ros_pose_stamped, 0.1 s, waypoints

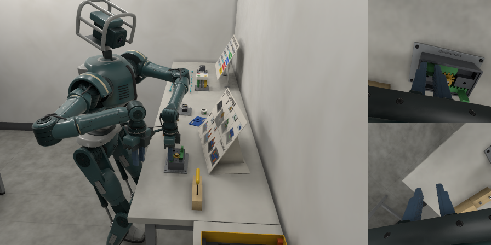R 344 -382 181, 0 0 -100, 23 97 0, 26. L 392 -150 65, 1 0 -100, -24 97 0, 13. Base. Camera 793 -1294 851, -25 86 -45, 96 29 2
right_pose: {position: {x: 0.3442, y: -0.3815, z: 0.1807}, orientation: {x: -0.118, y: -0.993, z: 0.000, w: 0.001}}
right_gripper: {position: 0.0258}
left_pose: {position: {x: 0.3915, y: -0.1499, z: 0.0653}, orientation: {x: -0.121, y: 0.993, z: -0.002, w: 0.005}}
left_gripper: {position: 0.0128}
base: {forward: 0.0000, left: 0.0000, turn_left: 0.000}

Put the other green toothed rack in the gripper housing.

right_pose: {position: {x: 0.3443, y: -0.3815, z: 0.1806}, orientation: {x: -0.123, y: -0.992, z: 0.003, w: -0.001}}
left_pose: {position: {x: 0.3915, y: -0.1496, z: 0.0646}, orientation: {x: -0.119, y: 0.993, z: -0.003, w: 0.006}}
left_gripper: {position: 0.0258}
base: {forward: 0.0000, left: 0.0001, turn_left: -0.001}
